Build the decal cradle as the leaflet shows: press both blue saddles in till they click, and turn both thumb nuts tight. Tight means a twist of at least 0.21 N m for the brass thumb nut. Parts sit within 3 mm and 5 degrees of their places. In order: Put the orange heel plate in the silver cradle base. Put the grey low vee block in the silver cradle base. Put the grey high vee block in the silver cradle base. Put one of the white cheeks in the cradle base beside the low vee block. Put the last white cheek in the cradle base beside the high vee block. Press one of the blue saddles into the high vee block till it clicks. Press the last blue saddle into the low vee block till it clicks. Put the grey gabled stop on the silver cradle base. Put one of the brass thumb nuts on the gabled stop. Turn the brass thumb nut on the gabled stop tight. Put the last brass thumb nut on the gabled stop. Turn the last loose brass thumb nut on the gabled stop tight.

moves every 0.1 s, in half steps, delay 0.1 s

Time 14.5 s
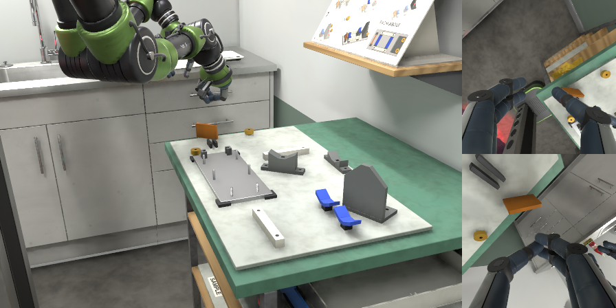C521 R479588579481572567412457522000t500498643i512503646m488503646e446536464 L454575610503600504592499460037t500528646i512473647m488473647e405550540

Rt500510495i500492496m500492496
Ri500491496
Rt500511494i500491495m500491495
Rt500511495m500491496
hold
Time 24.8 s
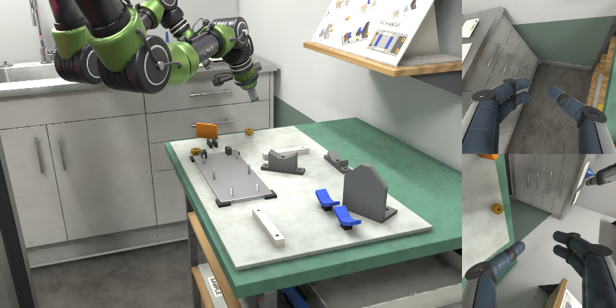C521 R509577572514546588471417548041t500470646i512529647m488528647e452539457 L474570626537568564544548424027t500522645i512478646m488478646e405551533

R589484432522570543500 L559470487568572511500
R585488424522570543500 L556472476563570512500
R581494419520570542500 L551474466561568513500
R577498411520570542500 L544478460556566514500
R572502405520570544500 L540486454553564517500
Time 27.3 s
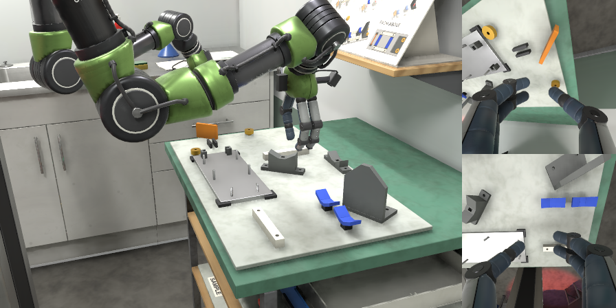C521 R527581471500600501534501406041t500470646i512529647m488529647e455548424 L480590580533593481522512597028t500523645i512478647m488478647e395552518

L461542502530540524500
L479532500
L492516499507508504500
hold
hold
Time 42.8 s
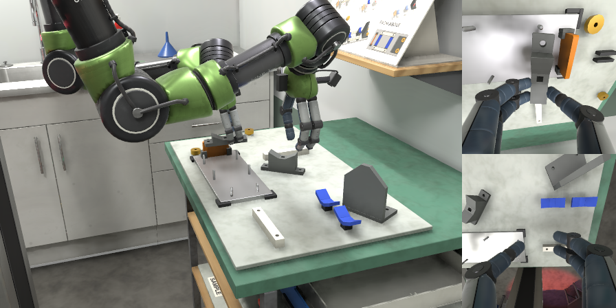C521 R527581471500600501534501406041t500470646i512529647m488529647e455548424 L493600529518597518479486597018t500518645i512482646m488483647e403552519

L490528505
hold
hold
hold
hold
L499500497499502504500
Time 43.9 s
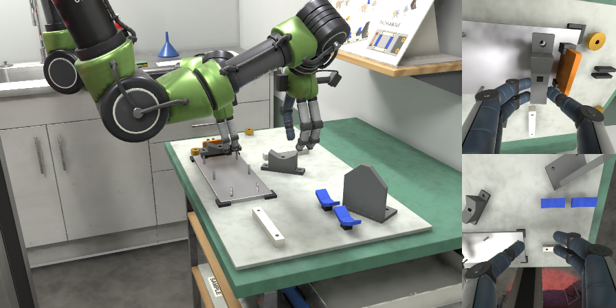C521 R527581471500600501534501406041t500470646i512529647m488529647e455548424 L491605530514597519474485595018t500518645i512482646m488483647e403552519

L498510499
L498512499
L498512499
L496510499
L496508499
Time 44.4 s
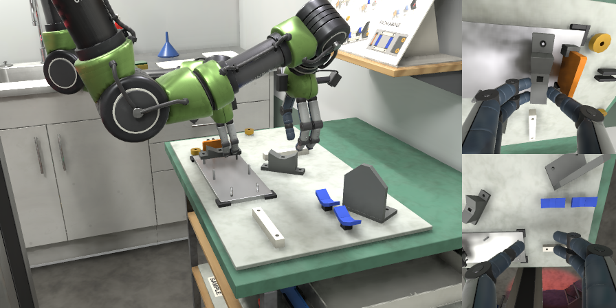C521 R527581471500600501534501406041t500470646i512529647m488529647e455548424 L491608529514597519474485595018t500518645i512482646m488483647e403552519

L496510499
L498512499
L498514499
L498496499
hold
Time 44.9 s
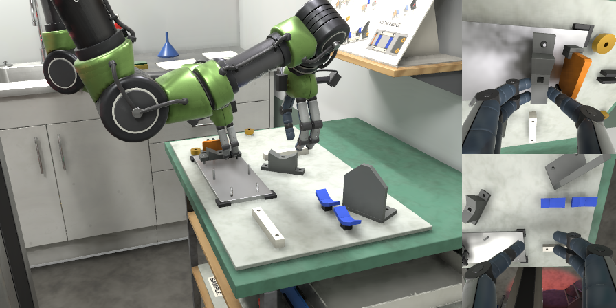C521 R527581471500600501534501406041t500470646i512529647m488529647e455548424 L491609529514597519474485595018t500518645i512482646m488483647e403552519

hold
hold
hold
hold
L496498499
L497504497504500499500
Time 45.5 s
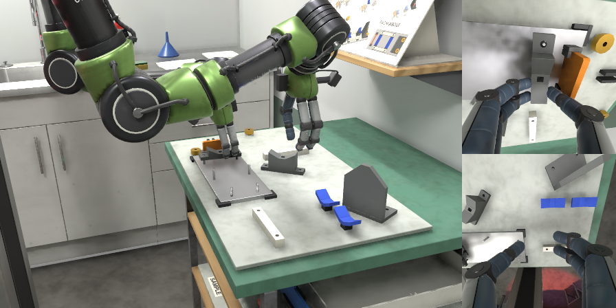C521 R527581471500600501534501406041t500470646i512529647m488529647e455548424 L491609529514597519474485595019t500518645i512482646m488483647e403552519

L497508497505500497500
L497510497
L496514499503500499500
L496514499
L496514499
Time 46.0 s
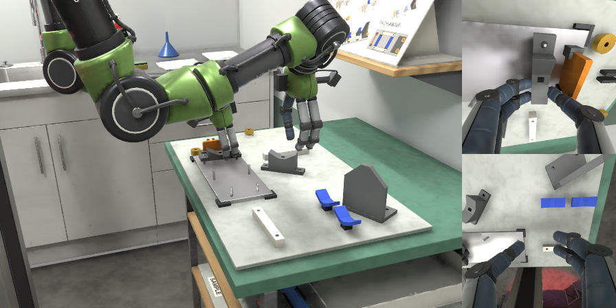C521 R527581471500600501534501406041t500470646i512529647m488529647e455548424 L491610529515596522474483595018t500519645i512483646m488483647e403552519

hold
hold
L496504499
hold
hold
R497506522500512500500 Lt500492497i500506498m500507497
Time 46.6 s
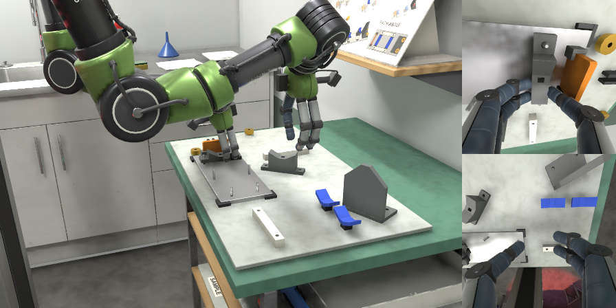C521 R527581471500600501534501406041t500470646i512529647m488529647e455548424 L491611529515596522474482595018t500519645i512483646m488483647e403552518

R496516551500526500500 L497502497t500499500i500501500m500501500
R493524588500542500500 Lt500501500i500499500m500499500
R490530617500556500500 L496496499t500502500i500497500m500497500
R490538635501564498500 L498480499i500497500m500497500
R491542646501568498500 L500460506497504501500
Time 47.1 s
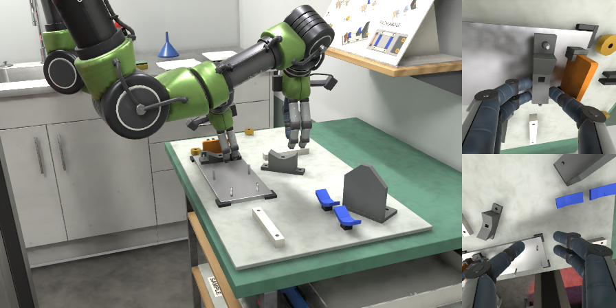C521 R526587489499600500504500400041t500470646i512529647m488529647e454547429 L491610529515596522474482595024t500522646i512481646m488481647e403552518

R493540647501568498500 L510438526494518504500i500499500
R494538637501564498500 L522424551488534511500m500498500
R496540599501548496500 L531416573482548515500i500499500m500498500
R496542560503530497500 L536412585481556519500
R497530524 L538414586483558520500
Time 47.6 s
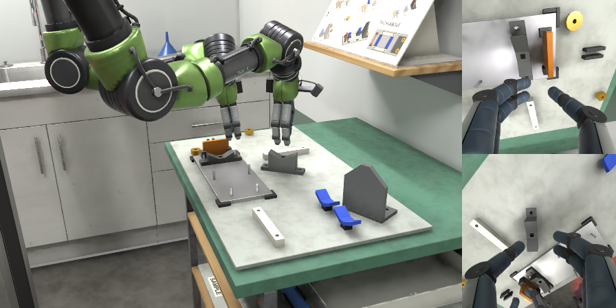C521 R526596514499600499464499407041t500470646i512529647m488529647e456544439 L496595540510599509500491600026t500522645i512479646m488479647e405552520

L538420577488554519500
L533436561493544515500i500499501
L523452545496532511500
R498500499 L510472526
L502486513499508502500
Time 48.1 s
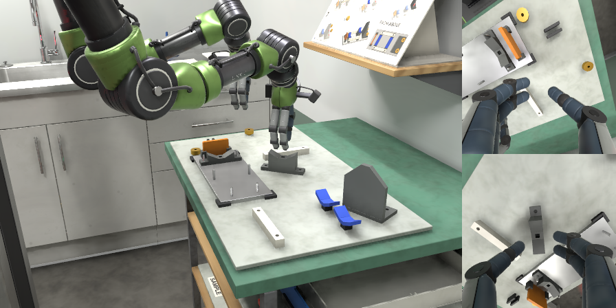C521 R526598515500600500462500408041t500470646i512529647m488529647e456545439 L502582552500600500530500595027t500522645i512478647m488479647e415551523

hold
hold
hold
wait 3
R498498499 L499498496
hold
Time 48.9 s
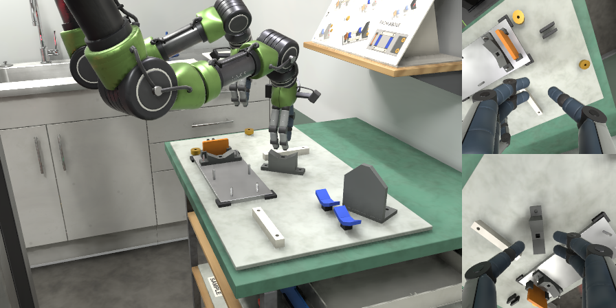C521 R526598515500600500462500408041t500470646i512529647m488529647e456545440 L502582553500600500531500595027t500522645i512478647m488479647e415551523

hold
hold
R497516501
R496534501
R496552501
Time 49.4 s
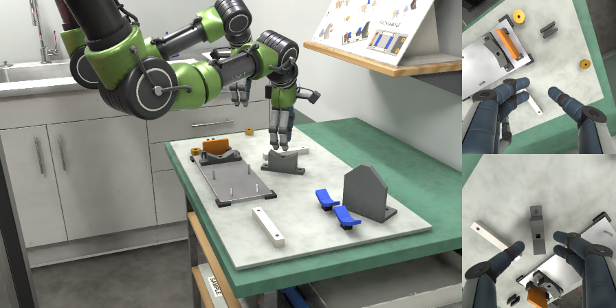C521 R526600516500600500462500408041t500470646i512529647m488529647e456545440 L503582553500600500531500595027t500522645i512478647m488479647e415551523

R497558497
R499550497
R498538499
R500520500
hold
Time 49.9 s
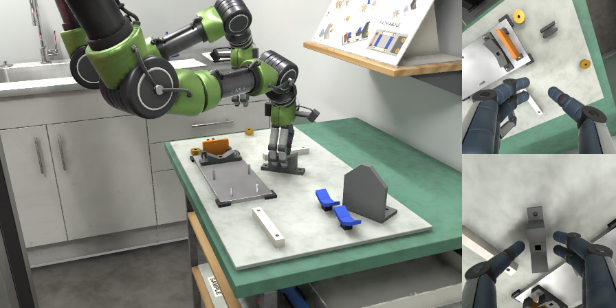C521 R525610516500600500462500408041t500470646i512529647m488529647e456544440 L503582553500600500531500595027t500522645i512478647m488479647e415551523

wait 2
Rt500505500i500496500m500496500
Ri500495500m500495500
Rt500505500i500495500m500495500
Rt500505500i500495500m500495500
Rt500505500i500495500m500495500
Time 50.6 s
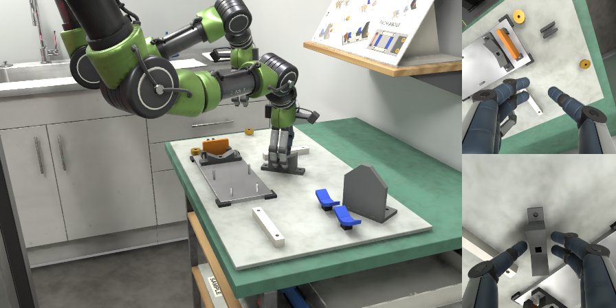C521 R525611516500600500462500408032t500475646i512525647m488524647e456544440 L503582553500600500531500595027t500522645i512478647m488479647e415551523

Rt500505500i500495500m500495500
Rt500505500i500495500m500495500
Rt500506500i500495500m500495500
Rt500501500i500495500m500495500
Rt500504498i500497499m500497499
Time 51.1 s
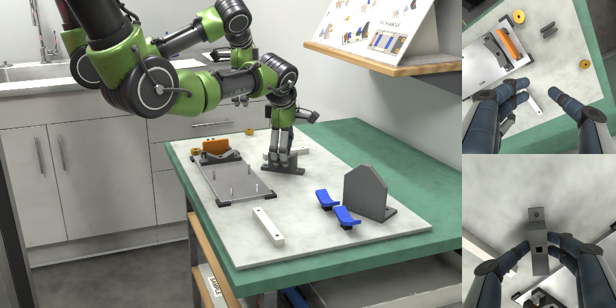C521 R525611516500600500462500408021t500481646i512519647m488519647e456544440 L503582553500600500531500595027t500522645i512478647m488479647e415551523

Rt500512495i500491497m500491497
R498500499t500521491i500486494m500486494
Rt500522490i500484493m500484493
Rm500483493
R496494499
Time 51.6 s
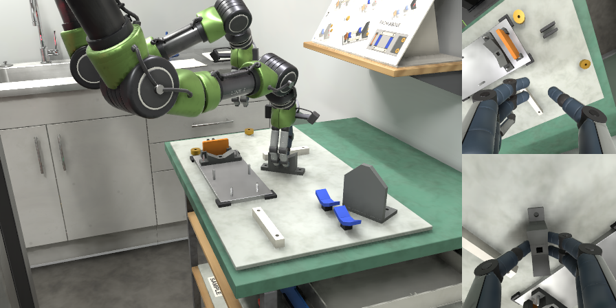C521 R525611516500600500462500408018t500482645i512518646m488518646e456544440 L503582553500600500531500595027t500522645i512478647m488479647e415551523

R496476499500498500500
R490452497498496499500
R470432490498482499500
R441424481497466501500
R409442469497446501500
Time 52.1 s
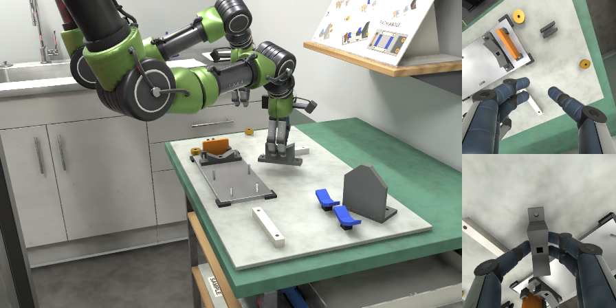C521 R521601515500600499470499405018t500483645i512518646m488518646e453546438 L503582553500600500531500595027t500522645i512478647m488479647e415551523

R385466459496430501500
R374486454496422501500
R377496457496426501500
R407510468497444503500
R439522481497464503500
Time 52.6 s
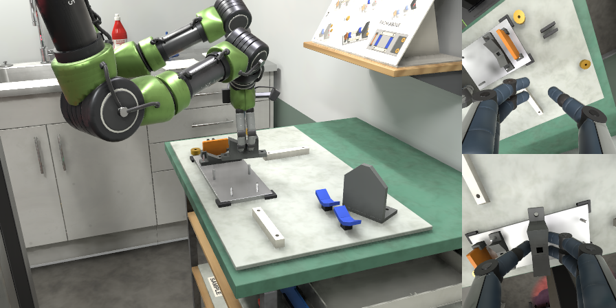C521 R499597507502600497516497401018t500483645i512518646m488518646e443550429 L502582552500600500531500595027t500522645i512478647m488479647e415551523

R469520492
R487512496
L498500499
hold
hold
hold
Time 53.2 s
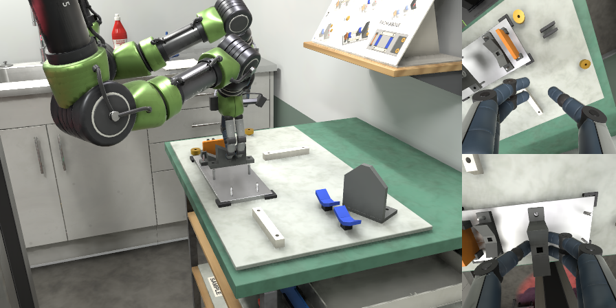C521 R493600505501600496527496404018t500483645i512518646m488518646e440551427 L503582553500600500531500595027t500522645i512478647m488479647e415551523

R498500499500498500500
R501502498500496500500
R501504498t500519492i500483493
hold
R499504497
R497506497
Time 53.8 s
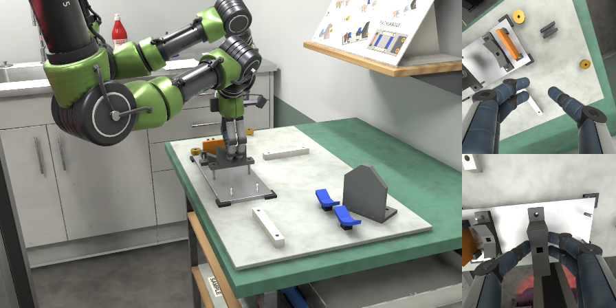C521 R494601505501600496529496404018t500483645i512518646m488518646e440551427 L503582553500600500531500595027t500522645i512478647m488479647e415551523

R497510497
R497510497
R499512497
R499512497
R499512497
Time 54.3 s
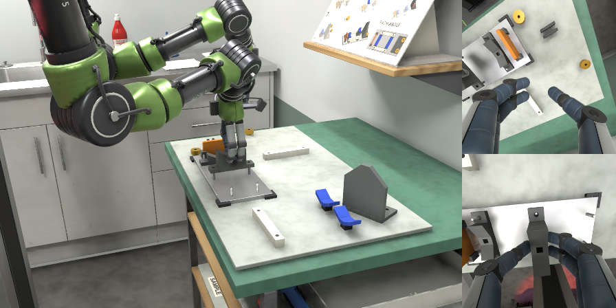C521 R494603505501600496529496404018t500483645i512518646m488518646e440551427 L503582553500600500531500595027t500522645i512478647m488479647e415551523

R498510499
R499510497
R499512497
R499512497
R497514497
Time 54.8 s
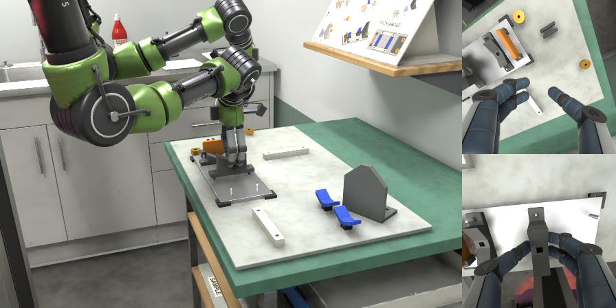C521 R494606505500600496529496404018t500483645i512518646m488518646e440551426 L503582553500600500531500595027t500522645i512478647m488479647e415551523

R497512497
hold
hold
hold
R499498497t500515495i500487496m500487495 Lt500504500i500497500m500496500
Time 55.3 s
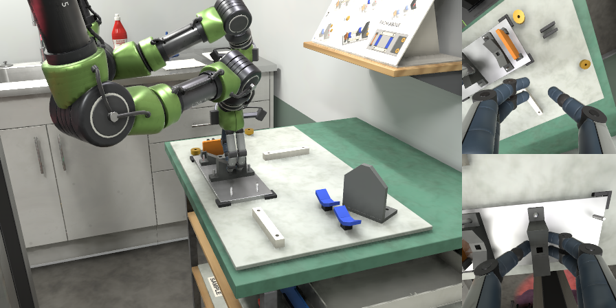C521 R494608505501600496529496404018t500483645i512518646m488518646e440551426 L503582553500600500531500595027t500522645i512478647m488479647e415551523

Rt500505499i500496499m500495499
R498496499t500499500i500501500m500501500
R498492499t500498500i500502500m500502500
R499474497t500497500i500503500m500503500
R499452496t500497500i500504500m500504500 L501500496500498500500
R506422489t500495500i500504500m500505500 L520512490500486500500
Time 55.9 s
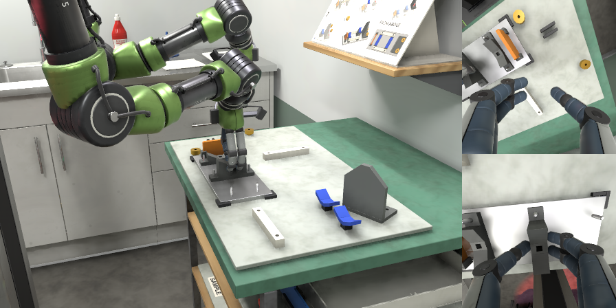C521 R494606504501600496529496404024t500479645i512520647m488520647e440551426 L503582553500600500531500595034t500526645i512475647m488475647e415551523

R512404476502500501500 L544526480500472500500
R528398452i500502500 L577550468500452500500
R543408425504500501500 L603566455500436500500
R554430404504500501500 L615574449500428500500
R557454394504500501500 L609568449500430500500
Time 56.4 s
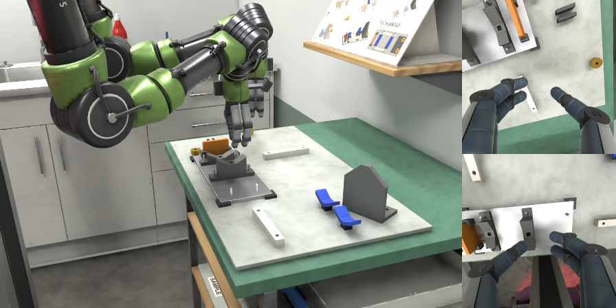C521 R499587496501600498529498404032t500474645i512524647m488525647e441551424 L517592547500600500501500600034t500526645i512475647m488475647e434545522

R549474406 L577558462500446500500
R537486430502500501500 L543548476500466500500
R518492462 L516532490
hold
hold
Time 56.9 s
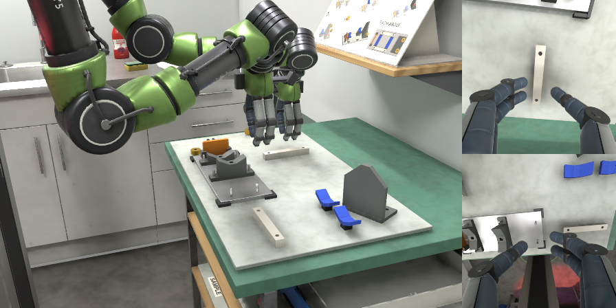C521 R508582480500600501529501404033t500474645i512524647m488525647e441551421 L530603540499600500470500596034t500526645i512475647m488475647e450536521

L497500501501500498500
hold
hold
L499514497
L499532497
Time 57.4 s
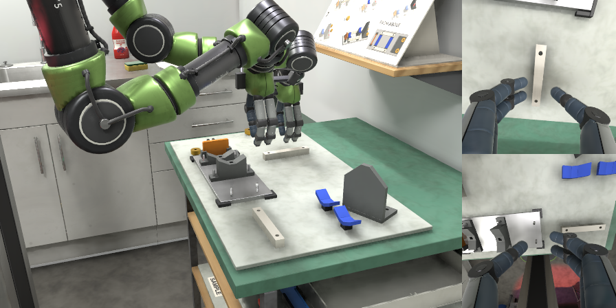C521 R508582480500600500529500404033t500474645i512524647m488525647e441551422 L530603541500600500470500595034t500526645i512475647m488475647e449536521

L497548497
L497554497
L497548497
L496534499
L498518499
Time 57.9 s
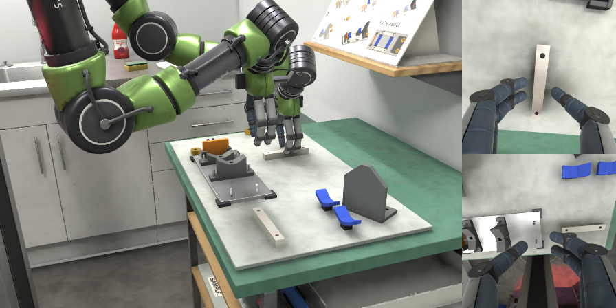C521 R508582480500600500529500404033t500474645i512524647m488525647e441551422 L530613540500600500470500595034t500526645i512475647m488475647e452535521

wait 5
L497498501
hold
hold
Lt500495500i500506500m500506500
hold
